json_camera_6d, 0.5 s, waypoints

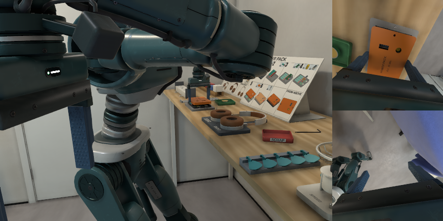R -113 70 251, 4 97 24, -28 25 -93, 110. L 184 -64 1465, 4 97 24, -98 8 -17, 97. Base. Camera 1200, -4 -97 -24
{"right": {"position": [-0.113, 0.070, 0.251], "rotation": [0.960, 0.026, -0.278, -0.276, 0.246, -0.929], "gripper": 0.110}, "left": {"position": [0.184, -0.064, 1.465], "rotation": [0.181, 0.229, -0.956, -0.983, 0.084, -0.166], "gripper": 0.097}, "base": [0.000, 0.000, 0.000]}

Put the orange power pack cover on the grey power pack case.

{"right": {"position": [-0.113, 0.070, 0.251], "rotation": [0.960, 0.026, -0.278, -0.276, 0.247, -0.929], "gripper": 0.110}, "left": {"position": [0.184, -0.060, 1.466], "rotation": [0.181, 0.229, -0.956, -0.983, 0.084, -0.166], "gripper": 0.087}, "base": [0.000, 0.000, 0.000]}
